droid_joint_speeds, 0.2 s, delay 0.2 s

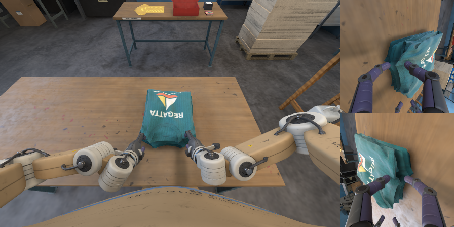R joints 57 22 -117 124 18 -89 -93, 326 -77 104, 65 16 -74, -72 -17 -67, 31, tips 0 -24 146, 0 24 146. L joints 32 29 -78 129 -44 -94 -64, 314 119 106, 65 -10 -75, 74 -11 66, 31, tips 0 24 146, 0 -24 147. Torso joints 586. Base. Head 0 54. Camera 90 0 646, 59 0 -81, 0 -100 0

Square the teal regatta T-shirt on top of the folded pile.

[-0.51, 0.59, 0.68, 0.60, 1.17, -0.14, -1.80, 0.76, 0.000, 0.000, 0.000, 0.000, 0.000, 0.000, -0.98, 0.13, 1.02, 0.47, 2.29, 0.01, -3.03, 0.76, 0.000, 0.000, 0.000, 0.000, 0.000, 0.000, -0.003, 0.000, 0.000, 0.00, 0.00, 0.00]
